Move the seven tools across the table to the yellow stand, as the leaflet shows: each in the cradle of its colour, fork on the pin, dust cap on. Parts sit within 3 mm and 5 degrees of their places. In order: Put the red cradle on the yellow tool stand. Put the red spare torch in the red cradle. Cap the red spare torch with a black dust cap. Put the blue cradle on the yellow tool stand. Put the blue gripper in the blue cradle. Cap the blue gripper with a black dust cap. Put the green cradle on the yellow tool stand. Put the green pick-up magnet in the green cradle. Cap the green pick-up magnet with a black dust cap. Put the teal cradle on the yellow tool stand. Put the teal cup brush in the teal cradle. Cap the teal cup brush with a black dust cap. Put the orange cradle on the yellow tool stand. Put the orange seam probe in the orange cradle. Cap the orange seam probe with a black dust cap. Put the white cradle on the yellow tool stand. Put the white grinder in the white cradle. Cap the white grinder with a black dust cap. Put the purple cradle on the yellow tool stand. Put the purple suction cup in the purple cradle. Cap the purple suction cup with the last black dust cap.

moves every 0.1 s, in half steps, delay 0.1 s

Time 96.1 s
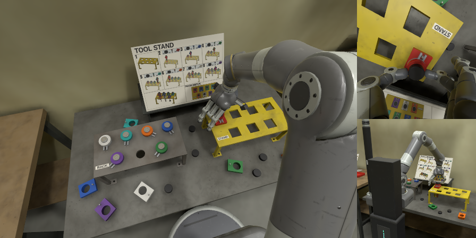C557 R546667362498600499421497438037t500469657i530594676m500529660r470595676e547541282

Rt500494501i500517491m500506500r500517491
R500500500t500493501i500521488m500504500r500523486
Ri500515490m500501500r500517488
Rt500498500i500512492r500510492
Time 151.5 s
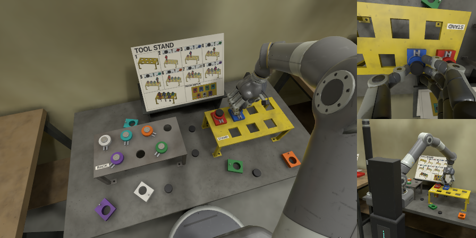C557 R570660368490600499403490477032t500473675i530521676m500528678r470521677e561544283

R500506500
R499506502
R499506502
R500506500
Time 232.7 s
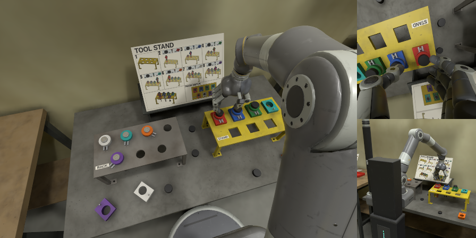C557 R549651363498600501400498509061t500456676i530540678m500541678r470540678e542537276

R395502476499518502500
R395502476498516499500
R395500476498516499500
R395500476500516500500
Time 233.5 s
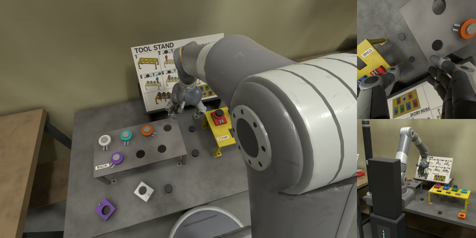C557 R505651352499600500406499534061t500456676i530540678m500541678r470540678e524534268

R400502474500516500500
R402500475500516500500
R400500474500516500500
R396498475500516500500
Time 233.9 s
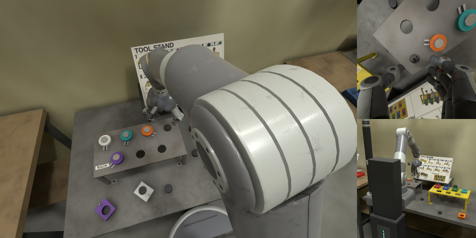C557 R479652346499600501412499547061t500456676i530540678m500541678r470540678e514535266

R394498474500516500500
R396500475499512502500
R398502474499508502500
R410512476
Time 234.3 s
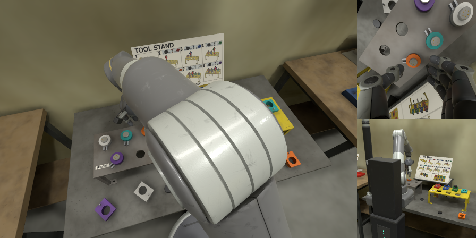C557 R459651341500600500417499556061t500456676i530540678m500541678r470540678e504539265

R425522483502502501500
R446524490
R465520491
R483512495
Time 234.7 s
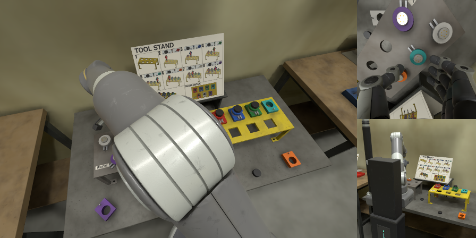C557 R441656337500600501419499558061t500456676i530540678m500541678r470540678e496545265

hold
R502500501
hold
hold
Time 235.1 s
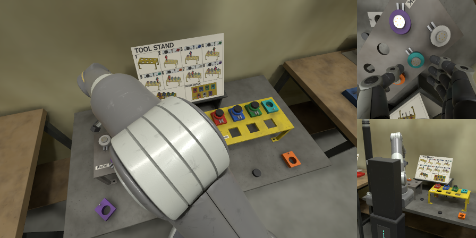C557 R439657336499600501419499558061t500456676i530540678m500541678r470540678e494546265

R502504501t500498500i500503500m500503500r500503500
R502510501
R503518499498500499500m500502500
R503522499
R503522499
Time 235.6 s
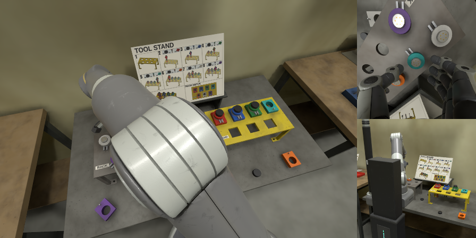C557 R439659336499600501419499558064t500455676i530542678m500543678r470543678e494546266

R503522499
R500520500499498502500
R500518500
R502514501500500500500
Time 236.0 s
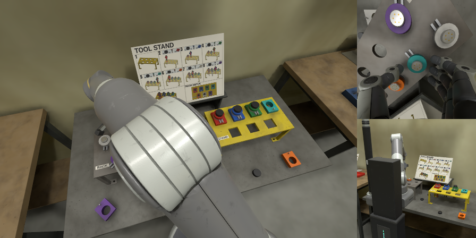C557 R440664336499600500418500558065t500455676i530543678m500543678r470543678e493548268

R500510500
hold
hold
hold
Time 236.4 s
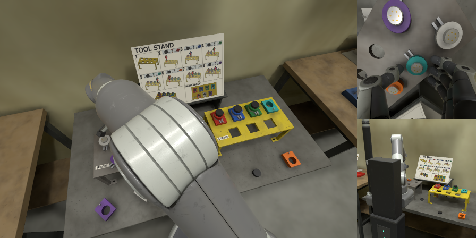C557 R440667336499600500418500558065t500455676i530543678m500543678r470543678e493549268

hold
Rt500508500i500492500m500492500r500492500
Rt500512500i500488500m500488500r500488500
Ri500488500m500488500r500488500
Rt500512500i500488500m500488500r500488500
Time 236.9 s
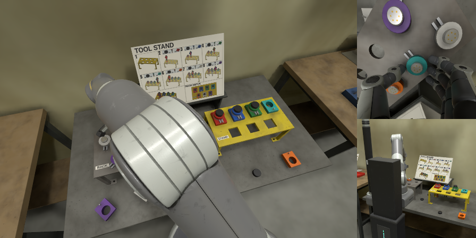C557 R440667336499600500418500558050t500462676i530535678m500535678r470535678e493549268

Rt500512500i500488500m500497500r500488500
Rt500503499i500500499r500500499
Rt500510497i500498499m500494498r500500499
Rt500512496i500496498m500491498r500500499
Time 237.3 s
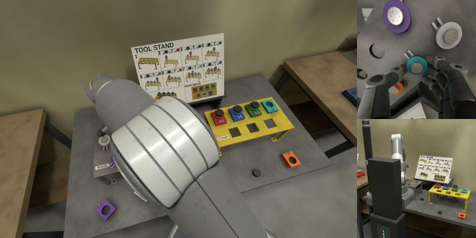C557 R440666336499600500418500558044t500466676i530530678m500534679r470526678e493549268

Rt500512496r500498499
R500500500t500513496i500494498m500491498r500497499
Rt500515495i500493498m500489497r500497499
Rt500516495i500492498m500488497r500497499
hold
R500496500t500517495i500491498m500487497
R500490500t500520494i500488497m500484496r500496499
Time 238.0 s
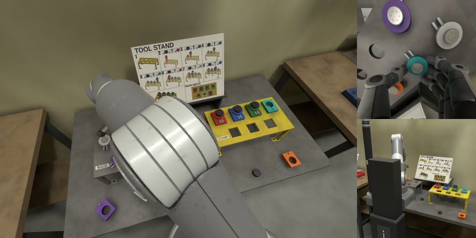C557 R440667336499600500418499558042t500468675i530530678m500533678r470523676e493549268

R500480500
R502468501
R502456501e504486485
R499442502
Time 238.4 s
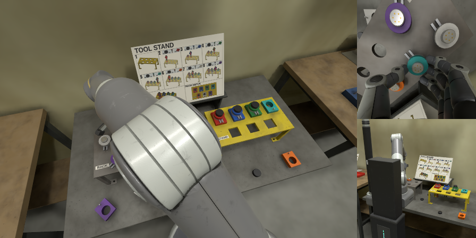C557 R440663336499600500418500558042t500469675i530530678m500534678r470520675e494547267

R497430501
R502424501
R502414501
R501406498
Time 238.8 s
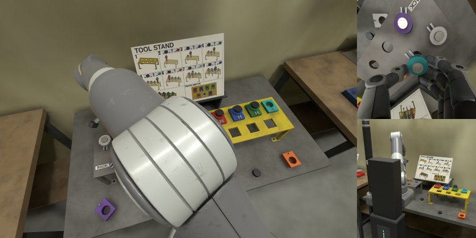C557 R440651336499600500418499558042t500469675i530530678m500534678r470520675e496543264

R501412498
R502430501
R521448507
R553458514
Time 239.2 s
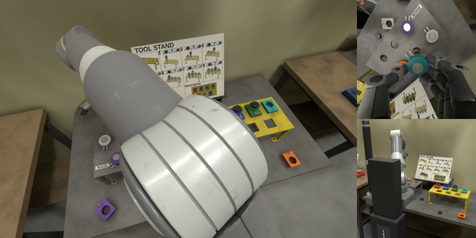C557 R440632336499600500418499558042t500469675i530530678m500534678r470520675e500539261

R583468520
R597482522500498500500
R601494524
R600498526498496499500
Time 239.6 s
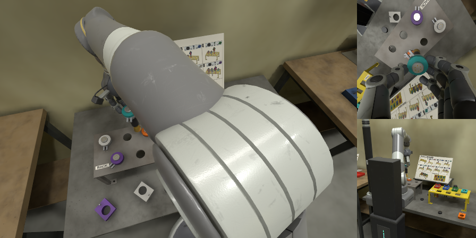C557 R456624340499600500418499557042t500469675i530530678m500534678r470520675e508534259

R602496526
R604496525500498500500
R603496523500496500500
R602498522
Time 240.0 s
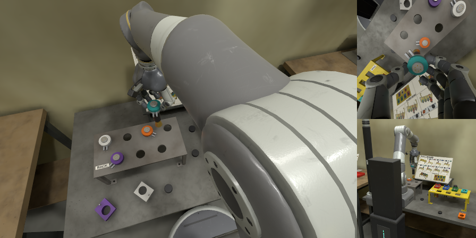C557 R479624346499600500417499555042t500469675i530530678m500534678r470520675e518530259

R600498526500498500500
R600498526e521498507
R599496528500496500500
R598496529
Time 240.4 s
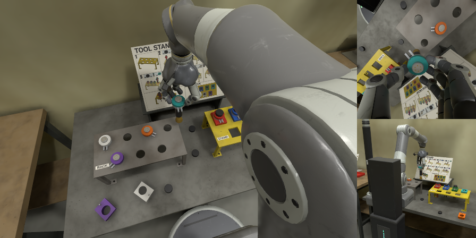C557 R499624351498600500415499553042t500469675i530530678m500534678r470520675e524529259

R601498528499498497500
R602500526499498497500
R603500525500496500500
R603498525
